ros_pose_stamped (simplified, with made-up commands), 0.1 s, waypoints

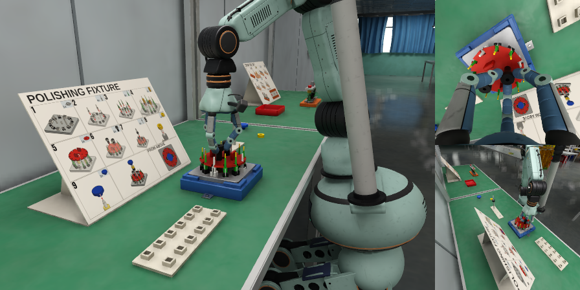R 242 313 113, 0 -1 -100, 87 49 0, 20, tips 0 -18 146, 16 10 147, -16 9 147. Base. Camera -66 1028 347, 38 -88 -29, -92 -40 0
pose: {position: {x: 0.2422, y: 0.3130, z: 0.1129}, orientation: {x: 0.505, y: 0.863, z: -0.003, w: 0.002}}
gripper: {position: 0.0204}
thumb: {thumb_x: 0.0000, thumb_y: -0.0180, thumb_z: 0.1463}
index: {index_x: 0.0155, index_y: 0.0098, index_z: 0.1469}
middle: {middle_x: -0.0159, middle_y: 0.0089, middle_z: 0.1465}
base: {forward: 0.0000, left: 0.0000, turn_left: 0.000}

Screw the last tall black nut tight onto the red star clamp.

pose: {position: {x: 0.2410, y: 0.3130, z: 0.1131}, orientation: {x: 0.822, y: 0.570, z: -0.001, w: 0.001}}
gripper: {position: 0.0064}
thumb: {thumb_x: 0.0000, thumb_y: -0.0097, thumb_z: 0.1426}
index: {index_x: 0.0046, index_y: 0.0026, index_z: 0.1415}
middle: {middle_x: -0.0049, middle_y: 0.0016, middle_z: 0.1405}
base: {forward: -0.0004, left: 0.0001, turn_left: 0.000}
